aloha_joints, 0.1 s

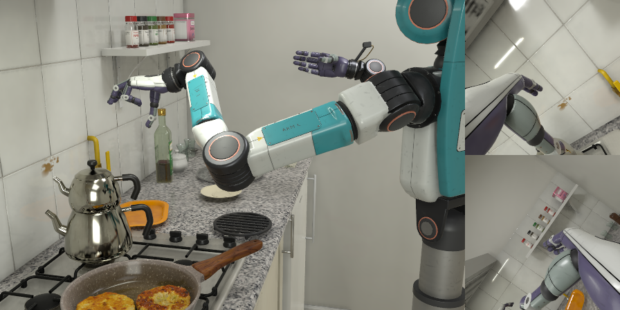R joints 47 27 -18 93 -83 41 -128, 612 -72 496, -5 98 17, 100 4 7, 93, tips 15 -10 122, 21 103 119, 4 105 123, -13 105 119, -28 101 98. L joints 43 58 -15 100 9 -85 49, 574 551 386, 33 40 -86, -59 -62 -52, 93, tips 15 10 122, 24 -103 119, 6 -105 123, -9 -31 78, -18 -32 71. Torso joints 555. Camera -703 993 616, 83 -49 -26, -51 -86 -1
[0.755, 1.015, -0.265, 1.743, 0.164, -1.484, 0.863, 1.00, 0.015, 0.010, 0.122, 0.024, -0.103, 0.119, 0.006, -0.105, 0.123, -0.009, -0.031, 0.078, -0.018, -0.032, 0.071, 0.825, 0.474, -0.314, 1.625, -1.451, 0.709, -2.228, 1.00, 0.015, -0.010, 0.122, 0.021, 0.103, 0.119, 0.004, 0.105, 0.123, -0.013, 0.105, 0.119, -0.028, 0.101, 0.098, 0.555]

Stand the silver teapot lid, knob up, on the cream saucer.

[0.731, 1.138, -0.384, 1.630, 0.222, -1.400, 0.762, 1.00, 0.015, 0.010, 0.122, 0.024, -0.103, 0.119, 0.005, -0.105, 0.123, -0.009, -0.031, 0.078, -0.018, -0.032, 0.072, 0.825, 0.474, -0.314, 1.625, -1.450, 0.709, -2.229, 1.00, 0.015, -0.010, 0.122, 0.021, 0.103, 0.119, 0.004, 0.105, 0.123, -0.013, 0.105, 0.119, -0.028, 0.101, 0.098, 0.555]
